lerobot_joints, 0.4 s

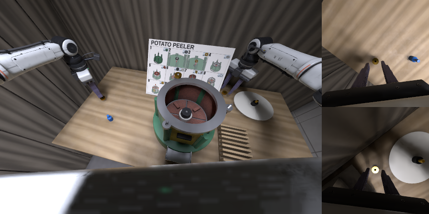R joints 77 45 -83 51 -96 82 -113, 576 -432 42, 0 0 -100, -87 -49 0, 44. L joints 85 42 -96 65 91 -80 -34, 573 334 61, 0 0 -100, -85 -53 0, 44. Torso joints 329. Base. Head -3 56. Camera 141 -4 526, 56 -3 -83, -5 -100 0
{"right_j1.pos": 76.7, "right_j2.pos": 44.9, "right_j3.pos": -82.7, "right_j4.pos": 51.5, "right_j5.pos": -95.9, "right_j6.pos": 82.3, "right_j7.pos": -112.7, "right_grip.pos": 35, "left_j1.pos": 85.3, "left_j2.pos": 41.7, "left_j3.pos": -96.1, "left_j4.pos": 65.0, "left_j5.pos": 90.7, "left_j6.pos": -80.1, "left_j7.pos": -34.4, "left_grip.pos": 35, "t1.pos": 329.1, "forward.pos": 0.0, "left.pos": 0.0, "turn_left.pos": 0.0, "pan.pos": -3.0, "tilt.pos": 56.0}

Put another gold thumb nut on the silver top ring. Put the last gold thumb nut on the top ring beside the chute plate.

{"right_j1.pos": 76.7, "right_j2.pos": 44.9, "right_j3.pos": -82.7, "right_j4.pos": 51.5, "right_j5.pos": -95.8, "right_j6.pos": 82.3, "right_j7.pos": -112.7, "right_grip.pos": 35, "left_j1.pos": 83.2, "left_j2.pos": 40.9, "left_j3.pos": -96.1, "left_j4.pos": 63.8, "left_j5.pos": 90.0, "left_j6.pos": -78.3, "left_j7.pos": -34.6, "left_grip.pos": 35, "t1.pos": 329.1, "forward.pos": 0.0, "left.pos": 0.0, "turn_left.pos": 0.0, "pan.pos": -2.9, "tilt.pos": 55.9}
